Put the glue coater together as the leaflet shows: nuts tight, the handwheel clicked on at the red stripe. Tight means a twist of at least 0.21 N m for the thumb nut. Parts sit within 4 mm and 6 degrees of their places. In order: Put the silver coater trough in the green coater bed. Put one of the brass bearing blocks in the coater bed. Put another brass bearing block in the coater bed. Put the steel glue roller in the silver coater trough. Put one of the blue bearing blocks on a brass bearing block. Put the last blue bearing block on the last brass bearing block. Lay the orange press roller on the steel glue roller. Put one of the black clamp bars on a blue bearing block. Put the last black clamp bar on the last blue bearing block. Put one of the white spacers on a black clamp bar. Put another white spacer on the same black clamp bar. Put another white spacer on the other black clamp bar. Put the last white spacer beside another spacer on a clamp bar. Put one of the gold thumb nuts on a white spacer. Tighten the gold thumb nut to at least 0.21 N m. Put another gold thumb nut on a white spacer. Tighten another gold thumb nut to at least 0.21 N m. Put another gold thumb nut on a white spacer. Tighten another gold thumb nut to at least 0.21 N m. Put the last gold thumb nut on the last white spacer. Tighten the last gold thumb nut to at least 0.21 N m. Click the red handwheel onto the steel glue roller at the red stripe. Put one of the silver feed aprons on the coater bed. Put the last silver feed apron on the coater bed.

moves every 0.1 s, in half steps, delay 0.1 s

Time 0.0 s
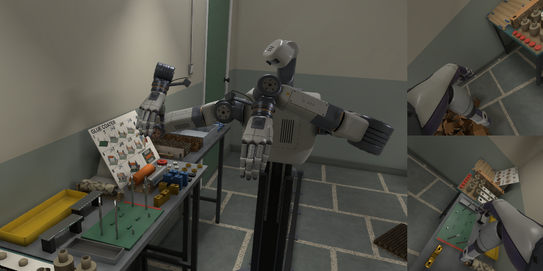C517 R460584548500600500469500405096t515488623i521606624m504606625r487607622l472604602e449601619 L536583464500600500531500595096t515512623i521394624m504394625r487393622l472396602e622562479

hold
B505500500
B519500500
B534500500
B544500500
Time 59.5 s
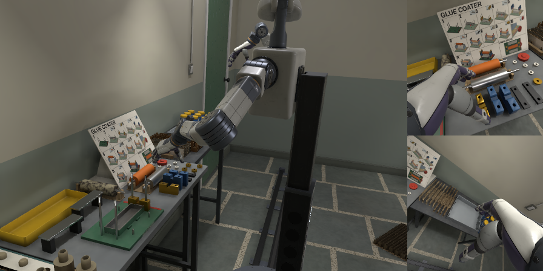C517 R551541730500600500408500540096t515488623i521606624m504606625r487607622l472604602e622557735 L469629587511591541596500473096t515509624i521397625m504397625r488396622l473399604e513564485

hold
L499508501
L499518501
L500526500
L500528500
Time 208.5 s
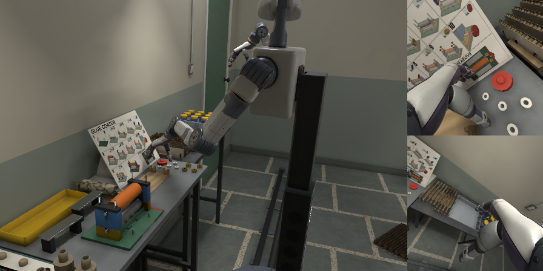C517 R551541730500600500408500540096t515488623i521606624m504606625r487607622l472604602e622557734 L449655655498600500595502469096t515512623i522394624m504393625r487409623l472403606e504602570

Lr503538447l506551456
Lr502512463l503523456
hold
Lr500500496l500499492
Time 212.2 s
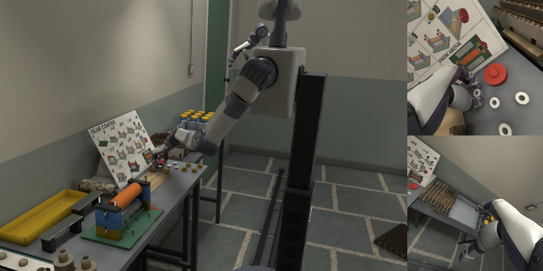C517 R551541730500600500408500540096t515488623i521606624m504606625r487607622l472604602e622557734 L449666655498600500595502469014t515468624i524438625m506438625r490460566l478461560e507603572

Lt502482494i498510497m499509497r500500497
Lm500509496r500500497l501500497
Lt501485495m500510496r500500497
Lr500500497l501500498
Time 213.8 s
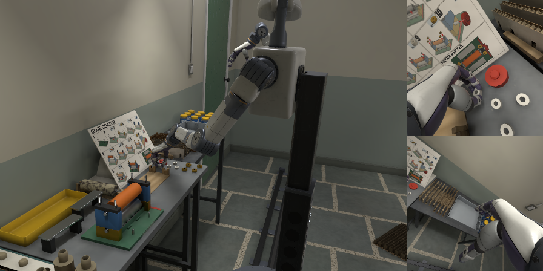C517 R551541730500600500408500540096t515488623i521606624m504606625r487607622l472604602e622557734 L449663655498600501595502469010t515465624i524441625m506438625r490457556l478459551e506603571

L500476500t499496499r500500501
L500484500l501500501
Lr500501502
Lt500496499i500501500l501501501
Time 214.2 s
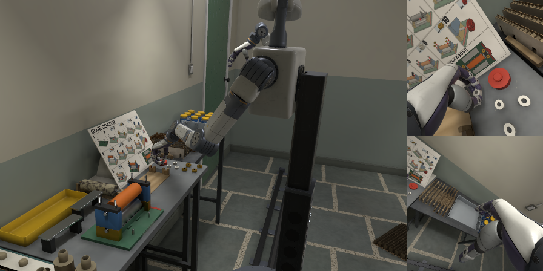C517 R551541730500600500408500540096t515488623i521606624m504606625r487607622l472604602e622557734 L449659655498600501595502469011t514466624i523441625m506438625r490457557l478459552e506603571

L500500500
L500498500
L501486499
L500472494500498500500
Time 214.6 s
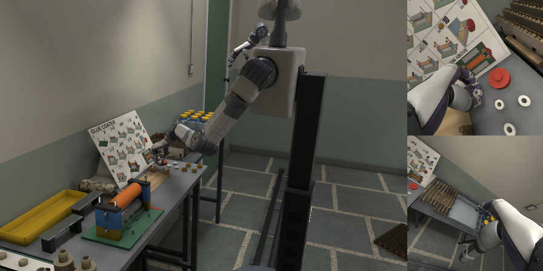C517 R551541730500600500408500540096t515488623i521606624m504606625r487607622l472604602e622557734 L449658655498600500595502469011t515466624i523441625m506439625r490458558l479459552e506603570

L500462486
L499460473
L495460455500498500500
L489462438
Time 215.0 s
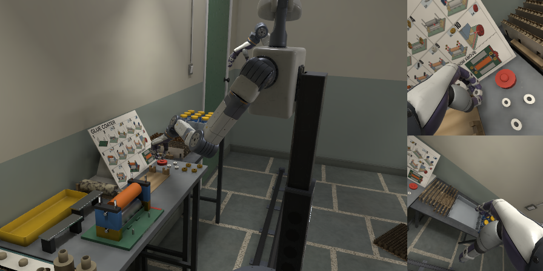C517 R551541731500600500408500540096t515488623i521606624m504606625r487607622l472604602e622557734 L449650650498600501595502470011t515466624i523441625m506439625r490458558l479459552e505603564

L488464425500498500500e489498429
L487464415499498499500t500495498i500501499
L485462408499496499500t500494498i500502499r500499499
L487462407m500504498l500499499
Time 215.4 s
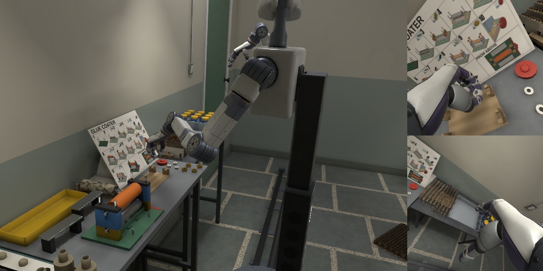C517 R551541730500600500408500540096t515488623i521606624m504606625r487607622l472604602e622557734 L446642632498600500596502472011t515466624i524441625m506439625r490458558l479459552e503603548

L486462405500496500500
L483460402r499500499e495478415
L483460402500496500500e497472414
L487460404t500495499i499501500
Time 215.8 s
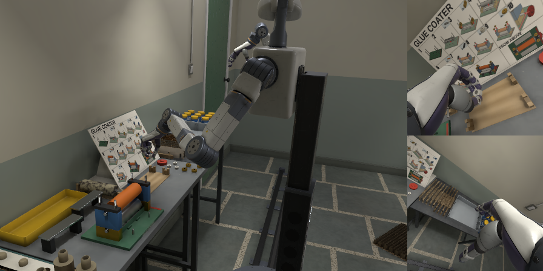C517 R551541730500600500408500540096t515488623i521606624m504606625r487607622l472604602e622557734 L443634612498600501597502474011t515466624i524441625m506439625r490457557l478458551e503599530

L487462407499498499500
L483462405499498499500t500497499m501503499
L481464404500496500500r500500501l500500501
L483470402500496500500
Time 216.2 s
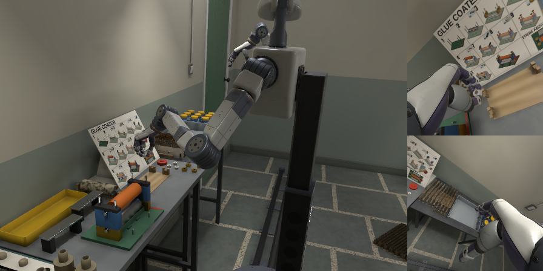C517 R551541730500600500408500540096t515488623i521606624m504606625r487607622l472604602e622557734 L440626592498600500597502476011t515466624i523441625m506439625r489457557l478458552e505591513

L483476402l501501501
L481482404
L480490399e522432422
L480494394
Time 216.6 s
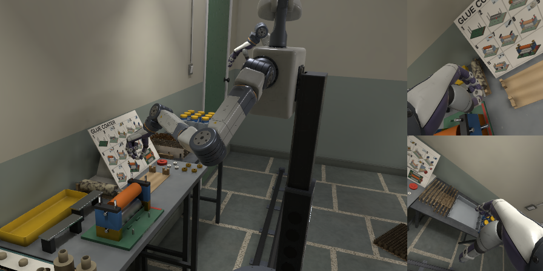C517 R551541730500600500408500540096t515488623i521606624m504606625r487607622l472604602e622557734 L436622571498600500597502477012t515467624i523441625m507439625r490458558l479459552e509579497

L480496394
L480498397
L477498396
L476500395
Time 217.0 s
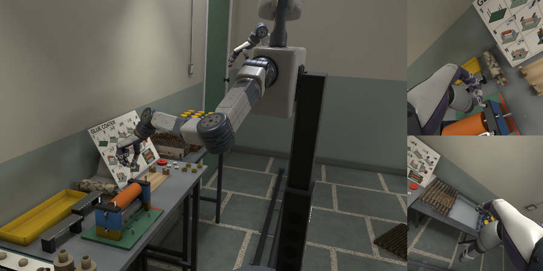C517 R551541730500600500408500540096t515488623i521606624m504606625r487607622l472604602e622558734 L431621549498600500597502477012t515467624i523441625m507439625r490458558l479459552e514562484

L479500398
L480498399t500495499
L480496402t500494498m499504498e476362487
L480496405t500495499m499503499e457348508
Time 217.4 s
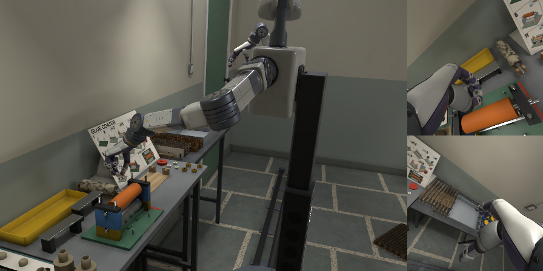C517 R551541730500600500408500540096t515488623i521606624m504606625r487607622l472604602e622557734 L427621527498600500597502477011t515466624i523441625m506439625r490458558l479459552e513539478

L477496408m500504498e459378521
L478498412t500496499i500501499m500503498e464414526
L481498423m500503499e477452520
L484500432e497494503
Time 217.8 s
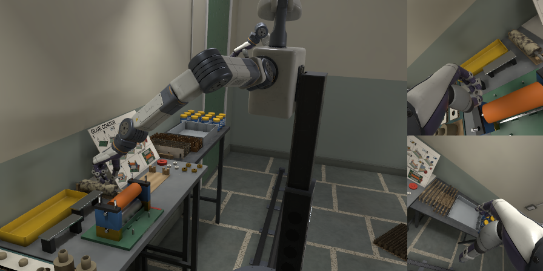C517 R551541731500600500408500540096t515488623i521606624m504606625r487607622l472604602e622557734 L422620509498600500597502477011t515466624i523441625m506439624r490458558l479459552e506519483

L489506446t500495499e517528486
L493514459t500496499e521544482
L497520477r500500501
L497518491i500501500
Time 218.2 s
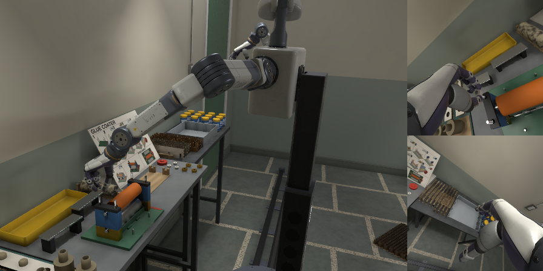C517 R551541730500600500408500540096t515488623i521606624m504606625r487607622l472604602e622557734 L421623500498600501597502477011t515466624i523441625m506439625r490458558l479459553e509527480

L499510499
L500504500
hold
hold
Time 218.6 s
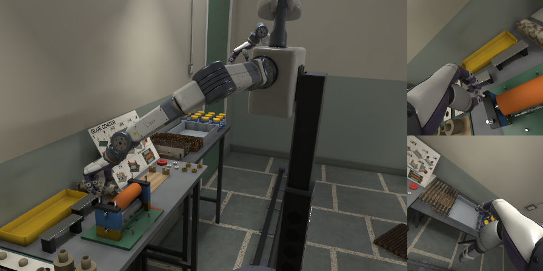C517 R551541730500600500408500540096t515488623i521606624m504606625r487607622l472604602e622557734 L420624500498600500597502477011t515466624i524441625m506439625r490458559l479459553e510529479

hold
hold
hold
L497500497
L499502496
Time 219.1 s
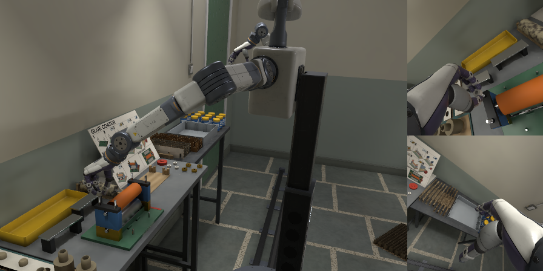C517 R551541730500600500408500540096t515488623i521606624m504606625r487607622l472604602e622557734 L420624500498600500597502477011t515466624i524441625m506439625r490458559l479459553e510530479

L499504496
L499504499
L500506500
L500508500
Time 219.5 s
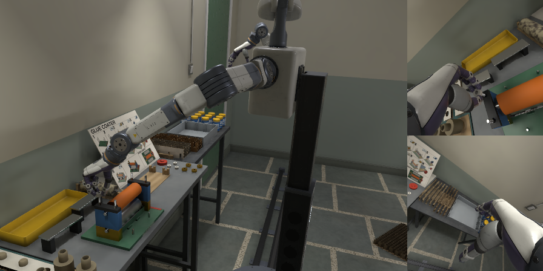C517 R551541730500600500408500540096t515488623i521606624m504606625r487607622l472604602e622557734 L420625499498600500597502477011t515466624i524441625m506439625r490458559l479459553e511532479

L500508500
L500506500
L500508500
L497508500
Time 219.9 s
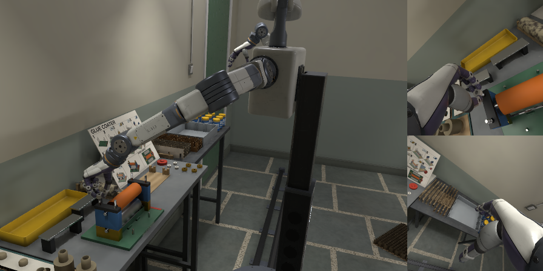C517 R551541730500600500408500540096t515488623i521606624m504606625r487607622l472604602e622557734 L420627499498600500597502477011t515466624i524441625m506439625r490458559l479459553e513536478

L499510501
L500512500
L501514499
L501512499
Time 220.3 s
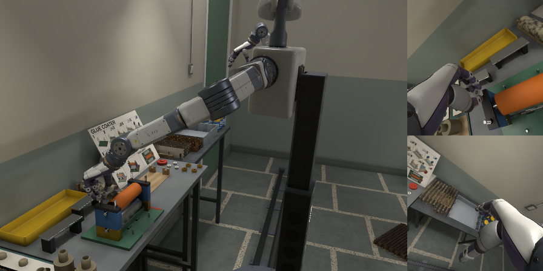C517 R551541730500600500408500540096t515488623i521606624m504606625r487607622l472604602e622557734 L420629499498600500597502477011t515466624i524441625m506439625r490458559l479459553e514542478

L500510500
L500510500
L500512500
L499510499
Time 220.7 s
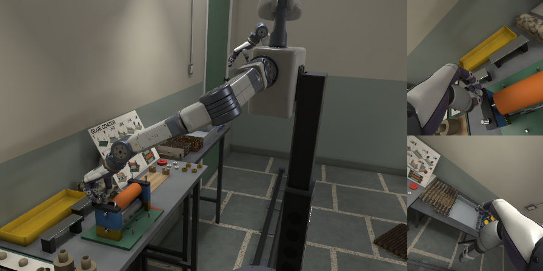C517 R551541730500600500408500540096t515488623i521606624m504606625r487607622l472604602e622557734 L420631499498600500597502477011t515466624i524441625m506439625r490458559l479459553e515545478

L499508499
hold
hold
hold
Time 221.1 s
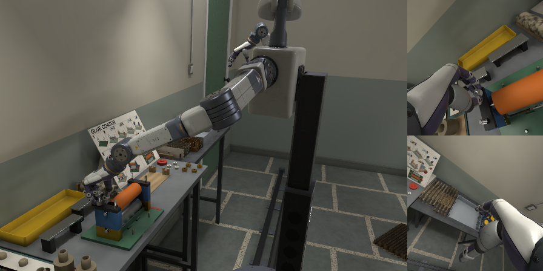C517 R551541730500600500408500540096t515488623i521606624m504606625r487607622l472604602e622557734 L420633499498600500597502477011t515466624i524440625m506439625r490458559l479459553e515547478

Lt500498500i500501500m500502500
Lt500499500i500501500m500501500
Lt500502500i500498500m500498500
Lt500504500i500496500m500496500
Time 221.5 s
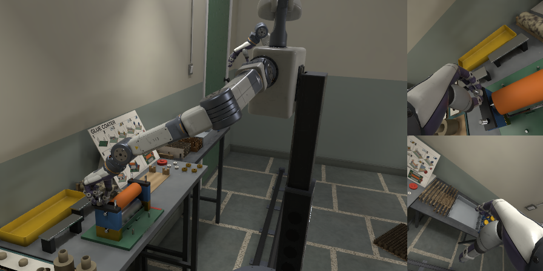C517 R551541730500600500408500540096t515488623i521606624m504606625r487607622l472604602e622557734 L420633499498600500597502477013t515467624i524440625m506438625r490458559l479459553e515547478

Lt500510500i500489500m500490500r500501501l500501501
Lt500510500i500489500r500502503
Lr500502504l501502503
Li500497500l500501505
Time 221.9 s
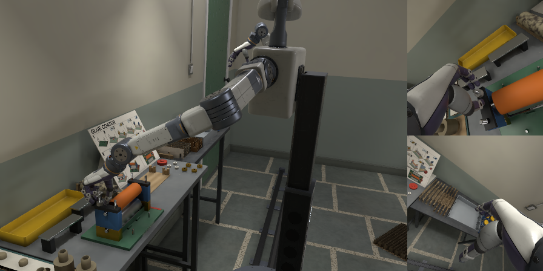C517 R551541730500600500408500540096t515488623i521606624m504606625r487607622l472604602e622557734 L420633499498600500597502477034t515477624i524428625m506429625r490460561l479461554e515547478

Lr500501503l500500504
Lr500500502l500499503
Lr500500502l501500502
Lr500500502
L500496500r500500502l500500501
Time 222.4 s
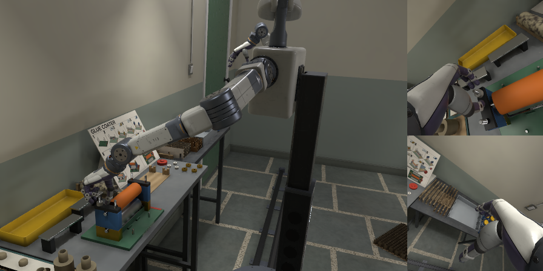C517 R551541730500600500408500540096t515488623i521606624m504606625r487607622l472604602e622557734 L420633499498600500597502477035t515478624i524428625m506428625r490460565l479461559e515547478

L500484500500498500500
L500468500
L500454503500498500500
L503454517500496500500
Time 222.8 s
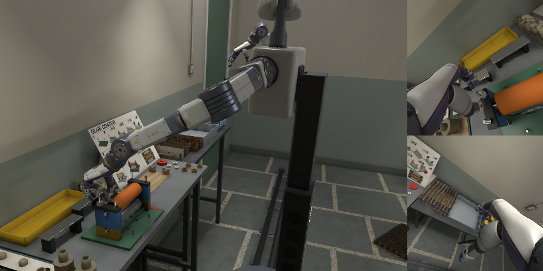C517 R551541730500600500408500540096t515488623i521606624m504606625r487607622l472604602e622557734 L420627499498600500598502479035t515478624i524428625m506428625r490460566l479461560e512536478

L509464541500494500500
L518480561500494497500
L526492581501492499500
L532498589501490499500
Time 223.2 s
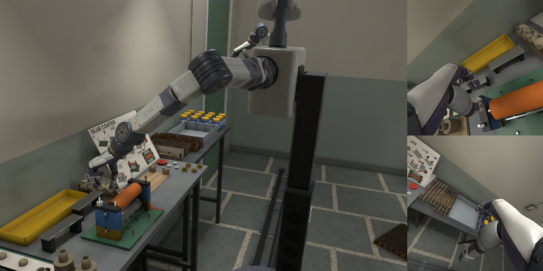C517 R551541731500600500408500540096t515488623i521606624m504606625r487607622l472604602e622557734 L423622511499600500599501483035t515478624i524428625m506428625r490460566l479461560e508524481

L530498594501492501500
L529498592500492500500
L527498596500492500500
L527500599500492500500
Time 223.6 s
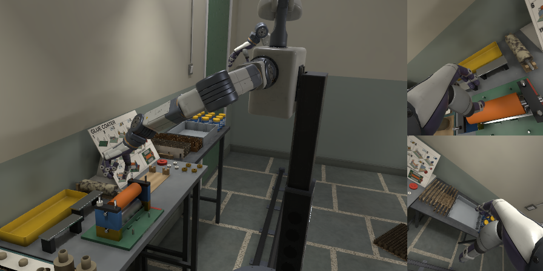C517 R551541730500600500408500540096t515488623i521606624m504606625r487607622l472604602e622557734 L430621531498600500599502489035t515478624i524428625m506428625r490460566l479461560e513540478

L527502596500494500500
L527502596500494500500
L527504596500492500500
L527506599500492500500
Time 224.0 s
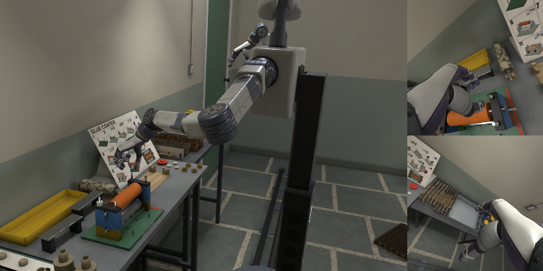C517 R551541730500600500408500540096t515488623i521606624m504606625r487607622l472604602e622557734 L436621551498600500600502495035t515478624i524428625m506428625r490460566l479461560e513564485

L529506598500492500500
L529506598500492500500
L524510596500492500500
L521514599500492500500e472568583
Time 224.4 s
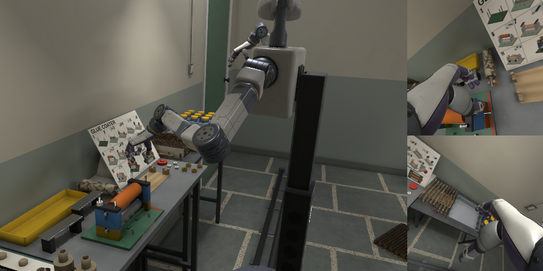C517 R551541730500600500408500540096t515488623i521606624m504606625r487607622l472604602e622557734 L441623572498600500600502501035t515478624i524428625m506428625r490460566l479461560e509582500

L520516598499494499500
L520520595499494499500
L522522594500492500500
L523522592500492500500
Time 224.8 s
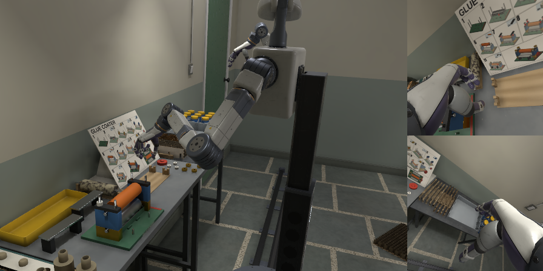C517 R551541730500600500408500540096t515488623i521606624m504606625r487607622l472604602e622557734 L446627592498600499600502506035t515478624i524428625m506428625r490460566l479461560e505594519

L523522595500492500500
L523522595500492500500
L520522598500492500500e493524593
L520520598500494500500e495516592
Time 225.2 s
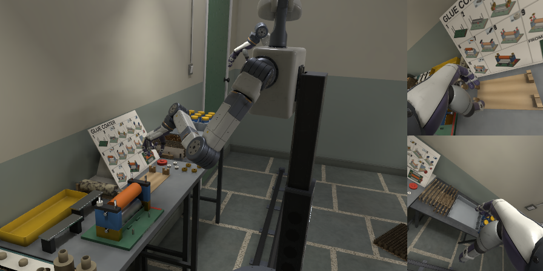C517 R551541730500600500408500540096t515488623i521606624m504606625r487607622l472604602e622557734 L450631612499600499599502512035t515478624i524428625m506428625r490460566l479461560e504601539

L520522598500494500500e499514593
L523524598501492501500e506512595
L526522598501492501500e500500592
L524520596500492500500e499492591
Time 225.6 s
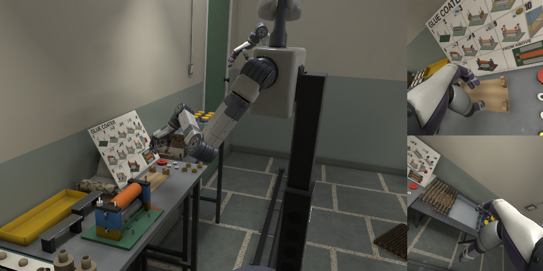C517 R551541730500600500408500540096t515488623i521606624m504606625r487607622l472604602e622557734 L455636633498600499598502518035t515478624i524428625m506428625r490460566l479461560e504603559

L522520596500492500500e505490593
L520524595500492500500
L519538588500494500500
L518554572e501480564
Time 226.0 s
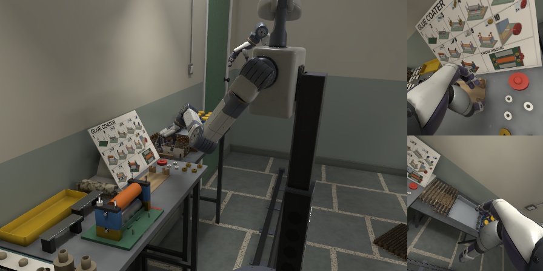C517 R551541730500600500408500540096t515488623i521606624m504606625r487607622l472604602e622557734 L459642653499600499597502523035t515478624i524428625m506428625r490460566l479461560e506601578

L514568545503498500500e484478535
L505570520e480480517
L501562504e487486510
L499550501500500500500e490490510
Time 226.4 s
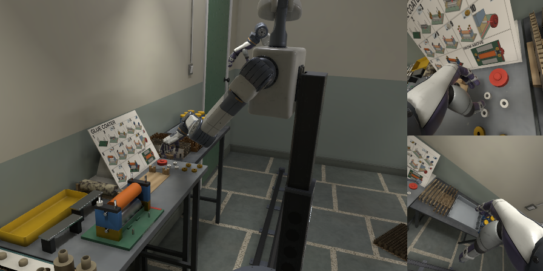C517 R551541730500600500408500540096t515488623i521606624m504606625r487607622l472604602e622557734 L461656659498600499597502524035t515478624i524428625m506428625r490460566l479461560e503597584

L500538503e494492508
L501526501e496496504
L500512500e497496500
hold
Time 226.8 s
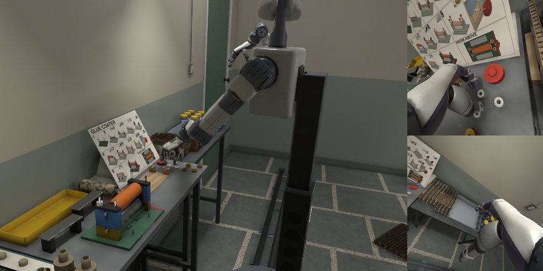C517 R551541731500600500408500540096t515488623i521606624m504606625r487607622l472604602e622557734 L461662660498600499597502524035t515478624i524428625m506428625r490460566l479461560e502595586

hold
hold
hold
L500506503
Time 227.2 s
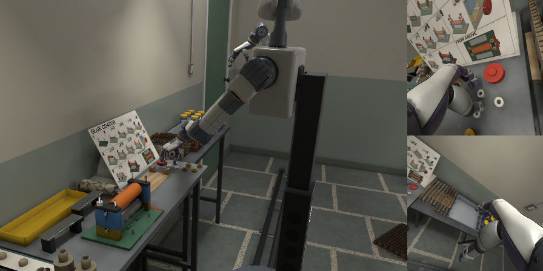C517 R551541730500600500408500540096t515488623i521606624m504606625r487607622l472604602e622557734 L461662659498600499597502524035t515478624i524428625m506428625r490460566l479461560e502595586

L499510501e496494504
L499510501e491492503
L497510500e491492503
L499510501e493492504
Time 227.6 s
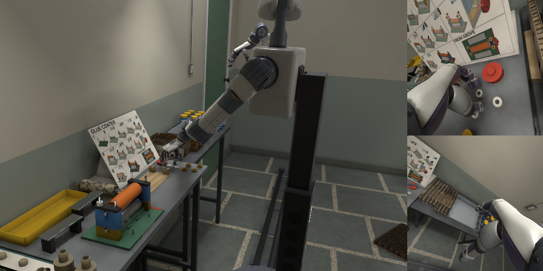C517 R551541730500600500408500540096t515488623i521606624m504606625r487607622l472604602e622557734 L461664660498600499597502524035t515478624i524428625m506428625r490460566l479461560e501594587

L500508500e493492504
L500506500e494492503
L500506500e494492503
Le491494503
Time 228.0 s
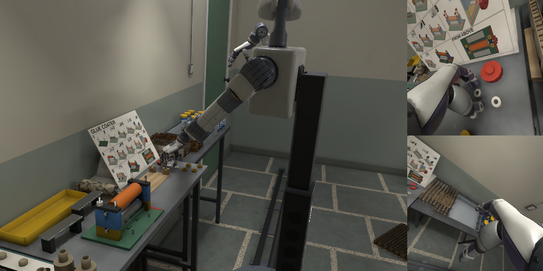C517 R551541730500600500408500540096t515488623i521606624m504606625r487607622l472604602e622557734 L461666660498600499597502524035t515478624i524428625m506428625r490460566l479461560e500592587

L500502500
hold
L500502500
hold
hold
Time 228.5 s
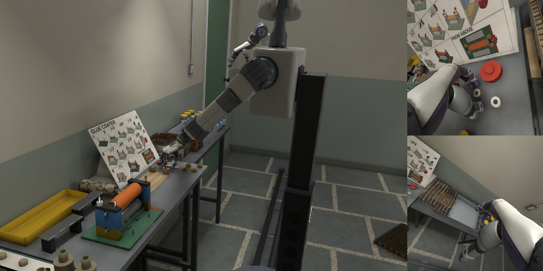C517 R551541730500600500408500540096t515488623i521606624m504606625r487607622l472604602e622557734 L461666660498600499597502524035t515478624i524428625m506428625r490460566l479461560e499592588

hold
Lt500499500i500501500m500501500
Lt500488500i500512500m500512500
hold
Lt500491500m500508500
Lt500495499i499502499m500502499r500500499l500500499
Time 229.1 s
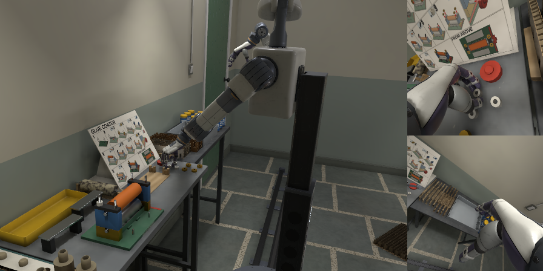C517 R551541730500600500408500540096t515488623i521606624m504606625r487607622l472604602e622557734 L461666660499600499597502524015t515469625i524439625m506439626r490460566l479461560e499592588

Lt501492497i499503499m500503498r500500497l501500497
Lt501491497i499504499m500504498
Lr500500497l501499497
Li499505498m500505498r500500497l501500497
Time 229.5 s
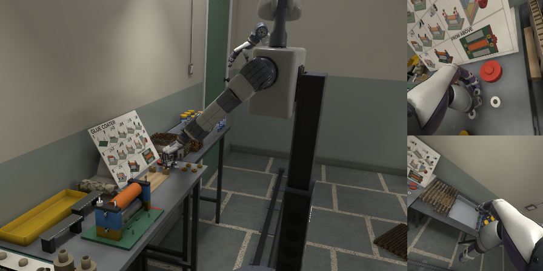C517 R551541730500600500408500540096t515488623i521606624m504606625r487607622l472604602e622557734 L461666660498600499597502524012t516466624i524439625m506439625r490460563l479461557e499592588

Lt500493498l500500498
Lm500504499r500500497l500500498
Li500504499l500500498
Lr500499497l500499498
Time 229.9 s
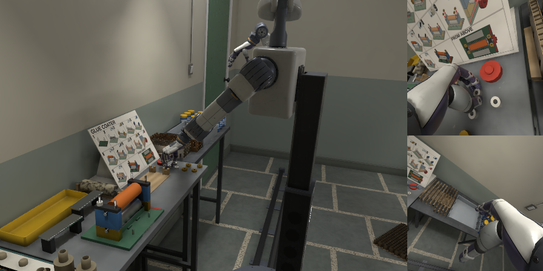C517 R551541730500600500408500540096t515488623i521606624m504606625r487607622l472604602e622557734 L461666660498600499597502524012t515467624i523439625m506440625r490460560l479460554e499592588

hold
hold
Lr500499498l500499498
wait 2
L500490500r500498499e489492497
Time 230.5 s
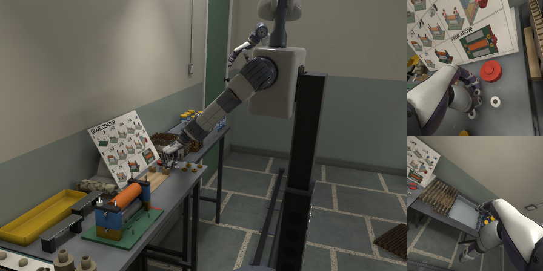C517 R551541730500600500408500540096t515488623i521606624m504606625r487607622l472604602e622557734 L461666660498600499597502524012t515466624i524440625m506440625r490459556l478459551e499592588

L499480499e480486494
L499466499e475480491
L499458496e473482487
L497448489
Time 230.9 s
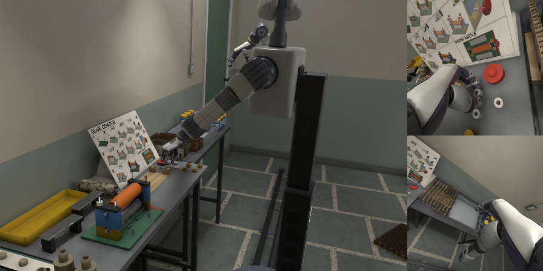C517 R551541730500600500408500540096t515488623i521606624m504606625r487607622l472604602e622557734 L461660659498600500597502524012t516466624i524440625m506440625r490457556l478459551e494589586

L497442475
L493444453
L491452433
L490460418e467490412
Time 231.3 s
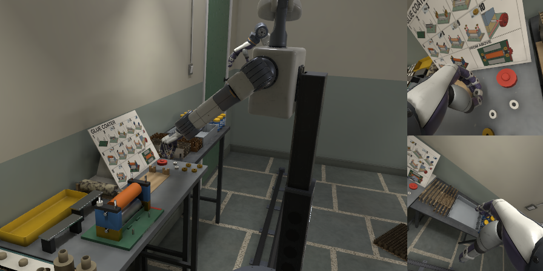C517 R551541731500600500408500540096t515488623i521606624m504606625r487607622l472604602e622557734 L460648651498600500597502524012t516466624i524440625m506440625r490457556l478459551e488587574

L487464407e469486405
L486466405e476484404
L484466406e483484405
L485466408e487480407
